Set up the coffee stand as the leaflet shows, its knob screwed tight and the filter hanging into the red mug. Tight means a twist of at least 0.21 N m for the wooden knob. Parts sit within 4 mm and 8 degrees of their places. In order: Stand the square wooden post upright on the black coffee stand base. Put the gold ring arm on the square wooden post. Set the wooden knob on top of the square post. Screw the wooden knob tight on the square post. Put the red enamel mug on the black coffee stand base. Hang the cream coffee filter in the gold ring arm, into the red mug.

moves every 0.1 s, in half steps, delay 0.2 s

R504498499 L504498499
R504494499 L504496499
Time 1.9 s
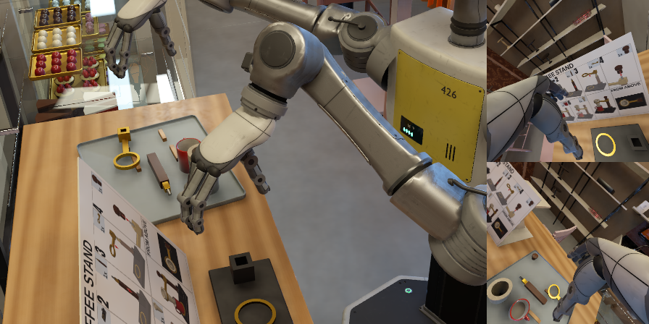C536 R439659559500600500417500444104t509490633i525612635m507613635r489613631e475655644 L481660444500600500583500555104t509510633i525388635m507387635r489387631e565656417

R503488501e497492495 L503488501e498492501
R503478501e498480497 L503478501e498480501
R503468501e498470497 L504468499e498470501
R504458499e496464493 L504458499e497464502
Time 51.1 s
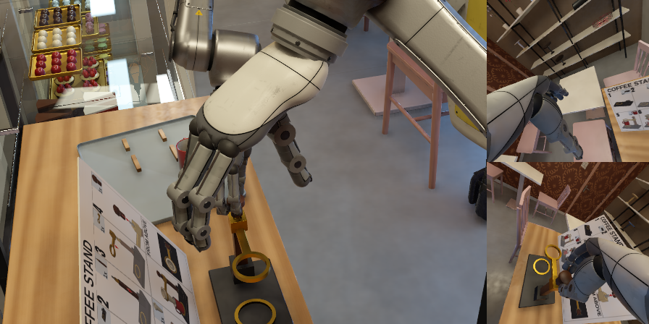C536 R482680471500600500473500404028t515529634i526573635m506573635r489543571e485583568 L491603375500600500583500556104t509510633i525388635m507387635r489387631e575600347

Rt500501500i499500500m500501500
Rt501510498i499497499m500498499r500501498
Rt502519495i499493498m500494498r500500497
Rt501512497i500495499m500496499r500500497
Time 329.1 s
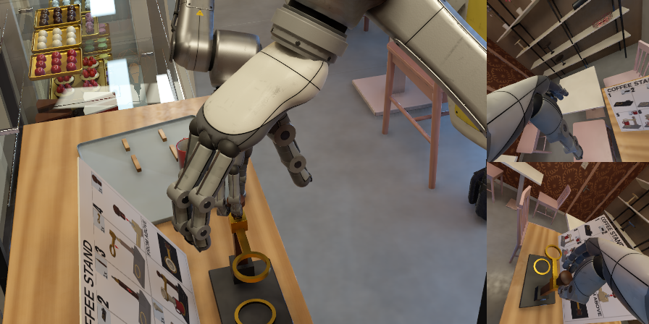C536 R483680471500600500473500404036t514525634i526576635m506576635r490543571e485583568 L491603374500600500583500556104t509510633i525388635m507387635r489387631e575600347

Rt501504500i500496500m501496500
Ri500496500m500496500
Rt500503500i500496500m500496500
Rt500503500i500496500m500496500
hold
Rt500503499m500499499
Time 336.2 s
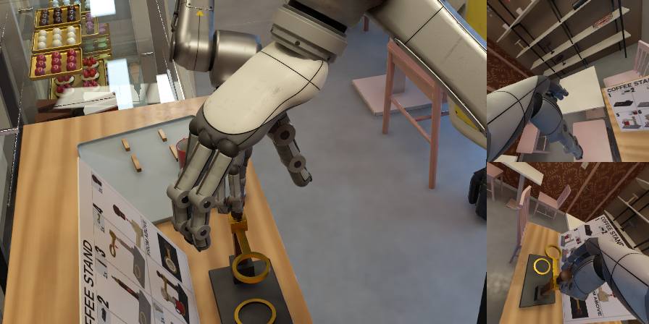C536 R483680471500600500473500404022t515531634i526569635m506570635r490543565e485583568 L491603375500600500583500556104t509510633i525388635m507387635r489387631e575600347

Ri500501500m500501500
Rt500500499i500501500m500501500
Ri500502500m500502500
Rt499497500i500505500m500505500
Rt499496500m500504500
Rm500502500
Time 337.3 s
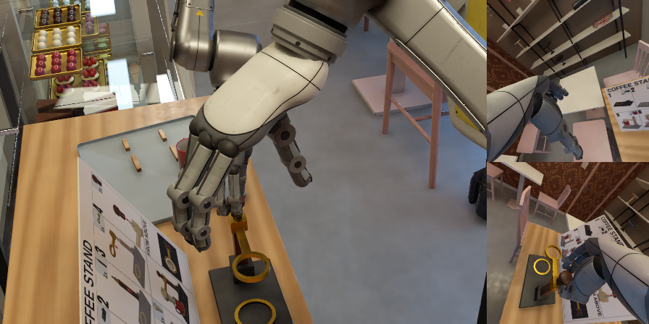C536 R483680471500600500473500404035t514525634i526576635m506576635r489543569e485583568 L491603374500600500583500556104t509510633i525388635m507387635r489387631e575600347

Rt500502500i500497500m501497500
Rt500503500i500496500m500496500
Ri500496500m500496500
Rt500503500i500496500m500496500
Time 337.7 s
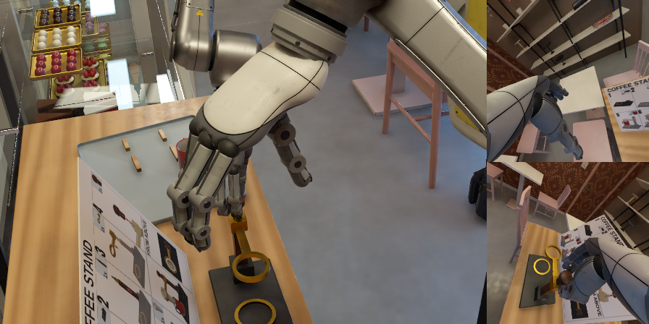C536 R483680471500600500473500404031t515527634i526574635m507574635r489543571e485583568 L491603374500600500583500556104t509510633i525388635m507387635r489387631e575600347

Ri500496500m500496500
Rt500502500
Rt500499500i499500500m500499500
Rt500507499i499498499m500497499r500500499
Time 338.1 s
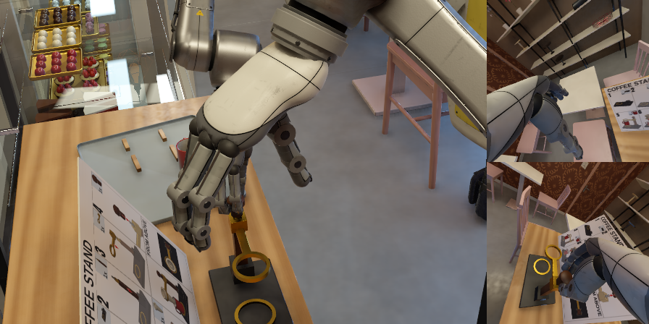C536 R483680471500600500473500404025t515529634i525570635m507570635r489543571e485583568 L491603374500600500583500556104t509510633i525388635m507387635r489387631e575600347

Rt501510498i499496499m500496498r500500497
Rt501510498
Rt500511497i499495499m500495498r500500497
Rt501513497m500494498r500500497
Rt501514496i499494498m500493497r500500497
Rt501516496i499492498m499491497r500500497
Rt501516496r500501497
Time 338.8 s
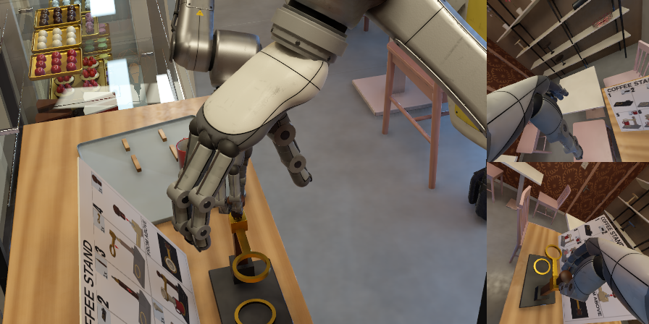C536 R483680471500600500473500404023t515531634i525569635m507570635r489543566e485583568 L491603375500600500583500556104t509510633i525388635m507387635r489387631e575600347

Rt500508498i500496499m500496499r500500499
Rt500500499i500501500m501501500r500500502
Rt500499500
Ri499501500m500501500
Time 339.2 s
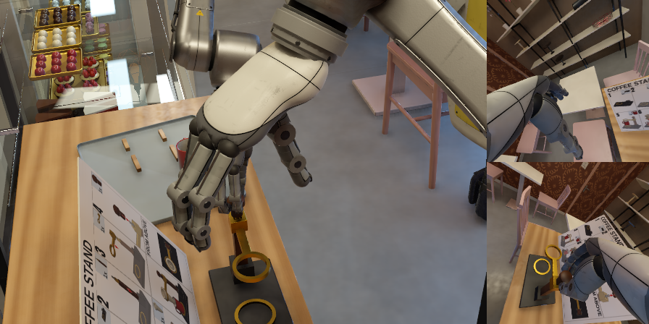C536 R483680471500600500473500404022t515531634i525568635m506569635r489544564e485583568 L491603374500600500583500556104t509510633i525388635m507387635r489387631e575600347

Rt500499500i500501500m500501500
Ri500502500m500502500
Rt499497500i500504500m500505500
Rm500504500
Ri500503500m500503500r500500501
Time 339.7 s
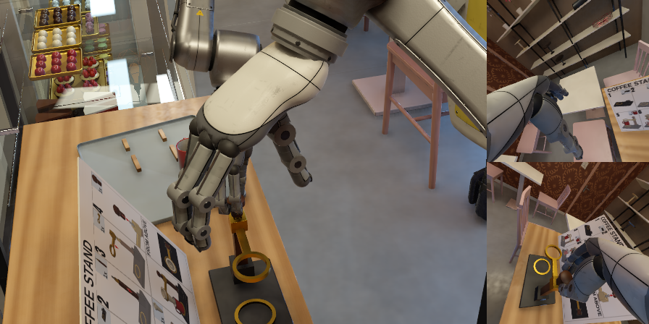C536 R483680471500600500473500404029t515528634i525572635m507573635r489544566e485583568 L491603374500600500583500556104t509510633i525388635m507387635r489387631e575600347

Ri500502500r500500503
Ri500502500m500501500r500500504
Rt500499500
Rr500500502
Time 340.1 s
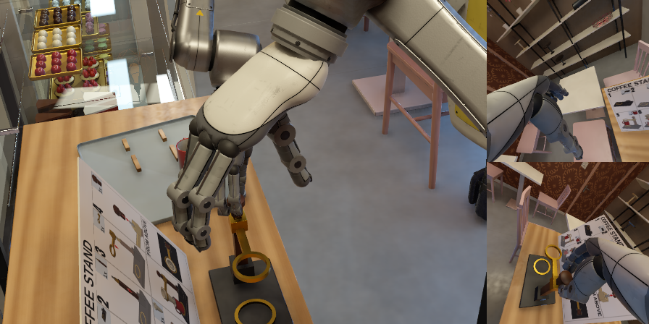C536 R483680471500600500473500404034t514526634i525575635m507576635r489544569e485583568 L491603374500600500583500556104t509510633i525388635m507387635r489387631e575600347

hold
Rt500503500i500497500m500497500r500500501
Rt501504500i500496500m500495500
hold
Rt500503500i500496500m500495500
Rt500503500i500496500
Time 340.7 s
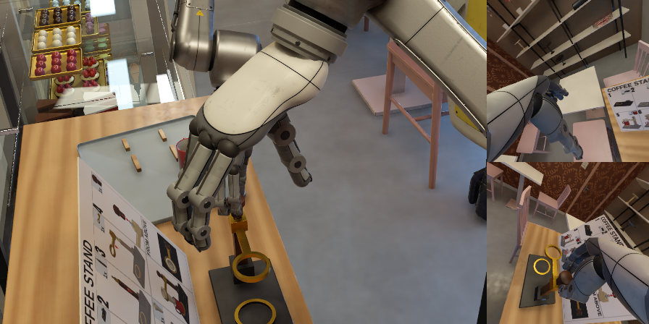C536 R483680471500600500473500404029t515528634i525573635m507573635r489544571e485583568 L491603374500600500583500556104t509510633i525388635m507387635r489387631e575600347

Rt500499500i500499500m499500500
Rt500505499i500499500m500497499r500500499
Rt501512497i500496499m500494498r500500497
Rt501516496i499494498m500492497
Rt501515496i499494498r500500497
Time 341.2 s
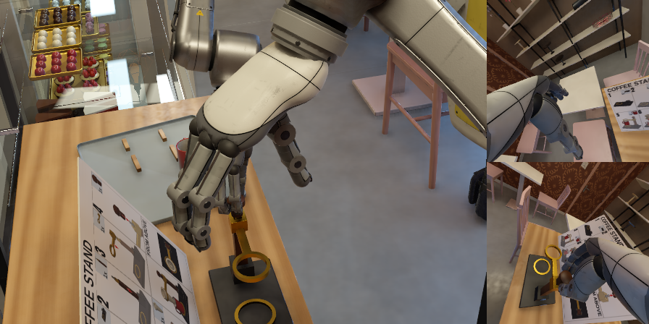C536 R483680471500600500473500404025t515529634i525570635m507570635r489544571e485583568 L491603374500600500583500556104t509510633i525388635m507387635r489387631e575600347

Rt501516496i499492498m499491497r500500497
Rt501516496r500500497
Rt501516496i499493498r500500497
Rt501515496i499494498m500492497r500501497
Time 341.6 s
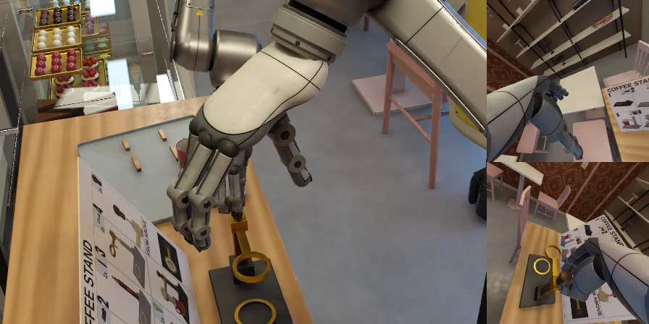C536 R483680471500600500473500404022t515531634i525569635m506569635r489544566e485583568 L491603375500600500583500556104t509510633i525388635m507387635r489387631e575600347

Rt501513496i499495498m500493497r500501497
Rt500507499i500497500m500496499r500500499
Rt500501500i500500501m499500500r500499502
Rt500499500i500501500m500501500
hold
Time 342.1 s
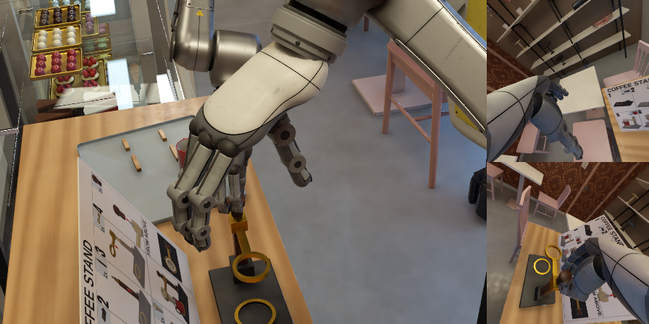C536 R483680471500600500473500404024t515530634i526569636m506569635r489544563e485583568 L491603374500600500583500556104t509510633i525388635m507387635r489387631e575600347

Rt500500499m500501500
Rt500499500i500501500m500501500
Rt499496500i500505500m500506500
Rt499495500i500506500r500500503
Rt499497500r500500505
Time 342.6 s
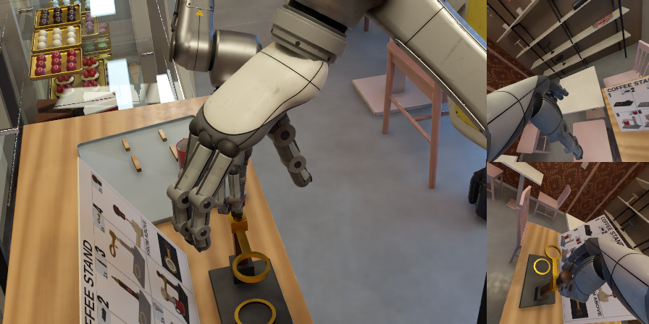C536 R483680471500600500473500404028t515528634i526572635m506572635r489543565e485583568 L491603374500600500583500556104t509510633i525388635m507387635r489387631e575600347

Rr500500505
hold
hold
Rr500500501
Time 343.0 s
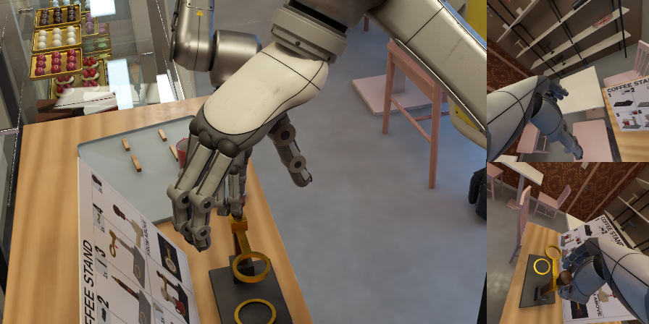C536 R483680471500600500473500404036t514524634i526576635m506576635r489543571e485583568 L491603374500600500583500556104t509510633i525388635m507387635r489387631e575600347

hold
Rt500503500i500498500m501496500
Rt501504500i500496500m501495500
Rt501504500m500495500
Rt501503500i500496500m500495500
Rt500503500i500496500
hold
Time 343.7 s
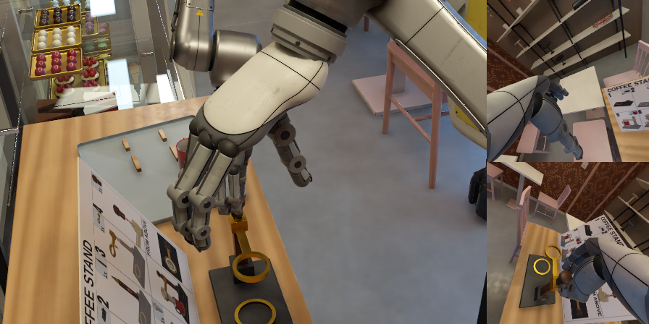C536 R483680471500600500473500404028t515528634i526573635m507571635r489543571e485583568 L491603374500600500583500556104t509510633i525388635m507387635r489387631e575600347

Rt500505499i500499500m500497499r500500499
Rt501510498i499498499m499495498r500500497
Rt501512497i499497499m499494497
Rt501513496i499495498m499493497r500500497
Rt501514496m500493497r500500497
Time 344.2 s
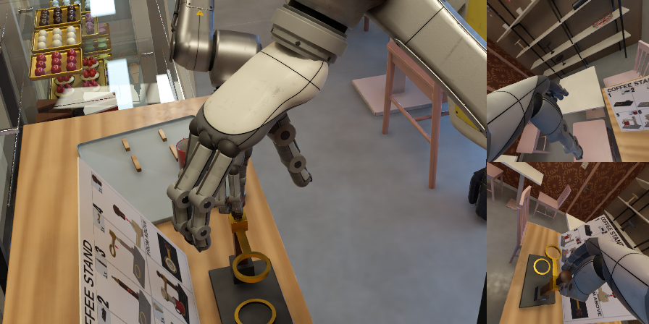C536 R483680471500600500473500404024t515530634i525570635m507570635r489543569e485583568 L491603375500600500583500556104t509510633i525388635m507387635r489387631e575600347

Rt500507499i500497500m500496499r500500499
Rt500499500i500500501m500500501r500500502
Ri500501500m500501500r500500502
Rt500499500m500501500
Rt500499500i500502500m500501500
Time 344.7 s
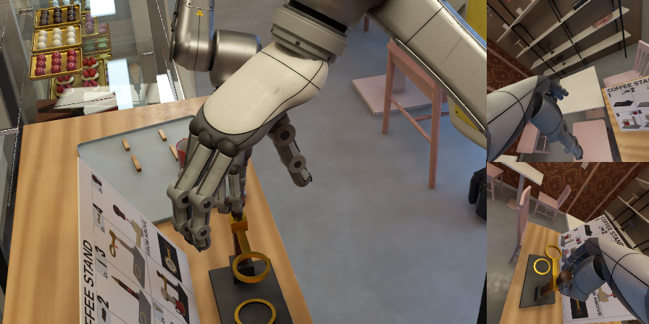C536 R483680471500600500473500404026t515529634i525570635m506570636r489543568e485583568 L491603374500600500583500556104t509510633i525388635m507387635r489387631e575600347

Ri500502500m500502500
Rt499496500i500504500m500504500
Rt500497500
Rm500504500r500500501
Ri500502500r500500502
hold
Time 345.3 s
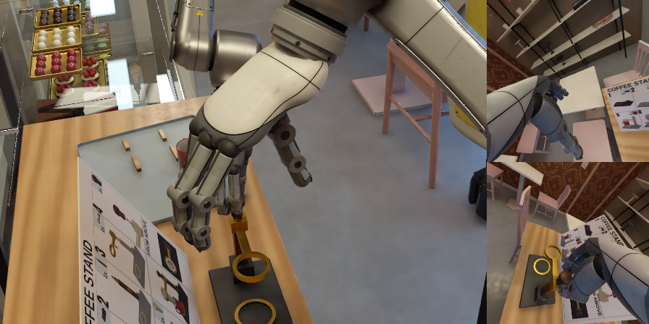C536 R483680471500600500473500404033t514525634i525574635m506574636r489543568e485583568 L491603374500600500583500556104t509510633i525388635m507387635r489387631e575600347

Rr500500502
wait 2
Rt500503501i500498501m500496500
Rt501504501i500497501m500494500
Rt501505500i500496500
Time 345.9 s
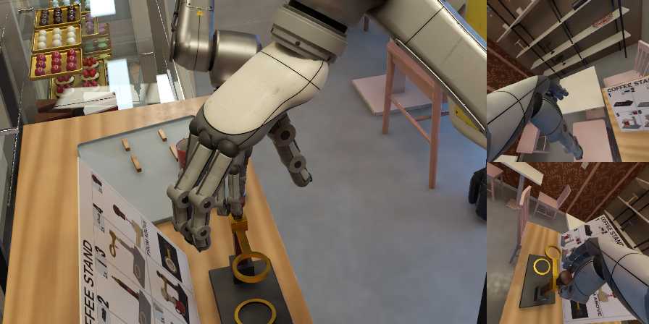C536 R483680471500600500473500404035t514525634i525576635m506576636r489543571e485583568 L491603374500600500583500556104t509510633i525388635m507387635r489387631e575600347

Rt501505500i500494500m500496500
Rt501507498i500496499m500497499r500500499
Rt501515496i499493498m500494497r500500497
Rt502519494i499493497m500492496
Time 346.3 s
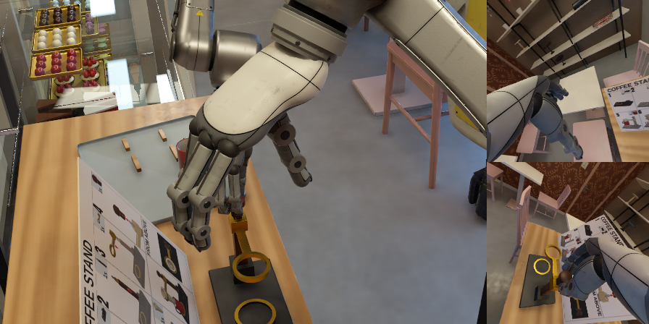C536 R483680471500600500473500404025t515530635i525570636m506570636r489543571e485583568 L491603375500600500583500556104t509510633i525388635m507387635r489387631e575600347

Rt501517495r500500497
Rt501518495i499492498m500492497r500500497
Rt501519495m500491497r500500497
Rt501519494r500500497
Rt501519494r500501497
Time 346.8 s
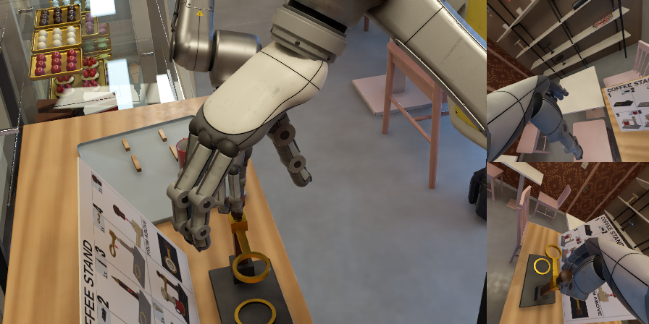C536 R483680471500600500473500404022t515532634i525569635m507570635r489543567e485583568 L491603375500600500583500556104t509510633i525388635m507387635r489387631e575600347

Rt501517495r500501497
Rt500509498i499496499m500496499r500500499
Rt500500501i500499500m500499500r500499502
Rt500499500i500501500m500501500
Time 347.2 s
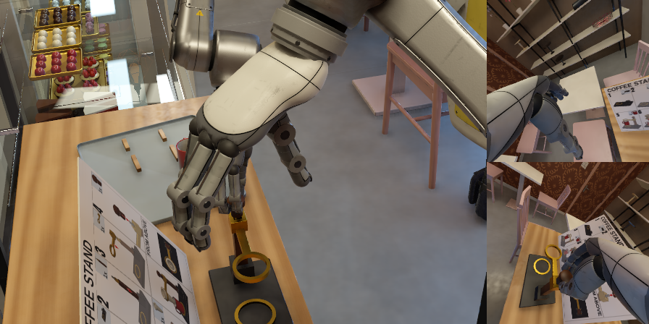C536 R483680471500600500473500404023t515530634i525570635m507570635r489544564e485583568 L491603375500600500583500556104t509510633i525388635m507387635r489387631e575600347

hold
Rt500500499i500502500m500501500
Rm500502500
Rt499496500i500505500m500506500
Rt499495500r500500503
Ri500504500r500500504
Rt500498500m500501500r500500505
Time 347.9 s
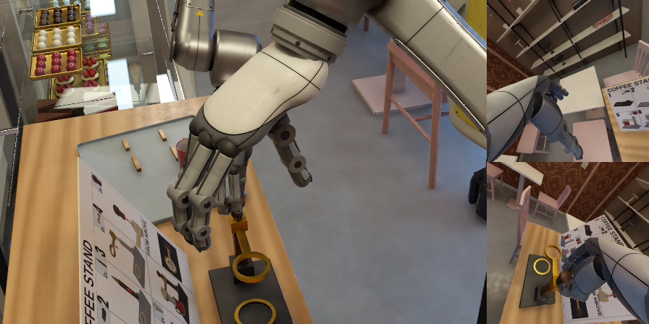C536 R483680471500600500473500404029t515528634i526572635m507573635r489543565e485583568 L491603374500600500583500556104t509510633i525388635m507387635r489387631e575600347

hold
Rt500501500
Rr500500501
hold
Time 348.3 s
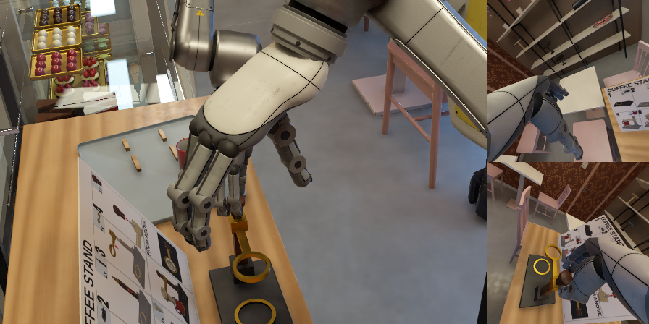C536 R483680471500600500473500404036t514525634i526576635m507577635r489543571e485583568 L491603374500600500583500556104t509510633i525388635m507387635r489387631e575600347

Rt501504500i500497500m500496500
Rt501505500i500496500m500495500
Rt501505500i500496500m500495500
Rt501504500i500496500m500495500
Rt500501500i500501500m500499500
Rt500507498i500498499m500497498r500500499
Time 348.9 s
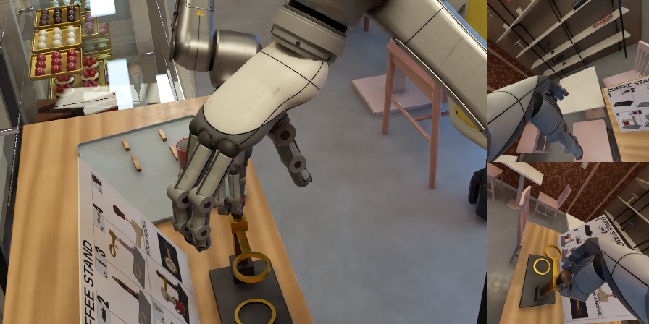C536 R483680471500600500473500404028t515529634i526573635m507572635r489543571e485583568 L491603375500600500583500556104t509510633i525388635m507387635r489387631e575600347

Rt501514496i499495498m500494497r500500497
Rt501510497i499496499m500496498
Rt500510498m500495499r500500497
Rt501512497i500496499m500494498r500500497
Rt501514496i500495499m500493498r500500497
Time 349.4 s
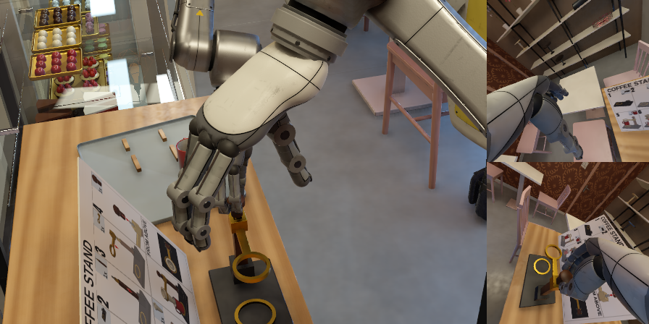C536 R483680471500600500473500404023t515531634i525570634m507570635r489543569e485583568 L491603375500600500583500556104t509510633i525388635m507387635r489387631e575600347

Rt501515496r500500497
Rt501516496i499494499m499492498r500501497
Rt500508498i499497499m500496498r500500499
Rt500499500i500500499m500500499r500500502
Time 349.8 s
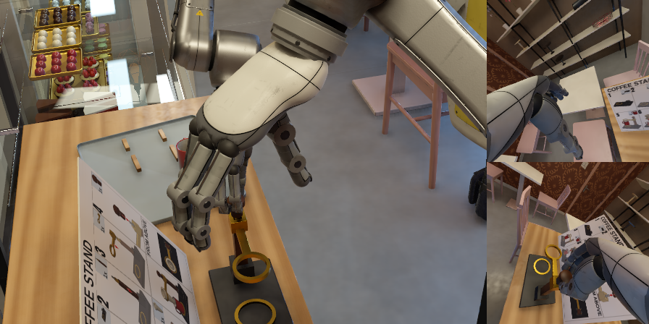C536 R483680471500600500473500404022t515532634i526570635m507570635r489543565e485583568 L491603375500600500583500556104t509510633i525388635m507387635r489387631e575600347

Ri500501500m500501500
Ri500501500m500501500
Rt500500499i500502500m500501500
Rt500499500i500502500m500502500
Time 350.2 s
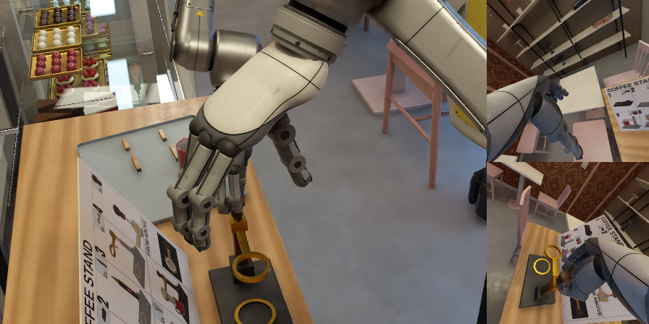C536 R483680471500600500473500404027t515529634i526572634m507572635r489544566e485583568 L491603374500600500583500556104t509510633i525388635m507387635r489387631e575600347

Rt500497500i500504500m500504500
Rt499497500i500502500
hold
Ri500501501m500502500r500500502
Rt500499500r500500504
Ri500502500r500500504
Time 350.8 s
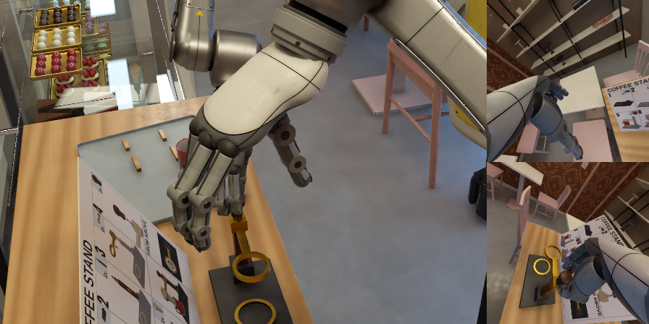C536 R483680471500600500473500404033t515526634i526574634m507575635r489544566e485583568 L491603374500600500583500556104t509510633i525388635m507387635r489387631e575600347

Ri500501500r500500503
hold
Rt500503500i500497500m500497500
Rt501504500i500496500m500496500
Ri500496500m500496500
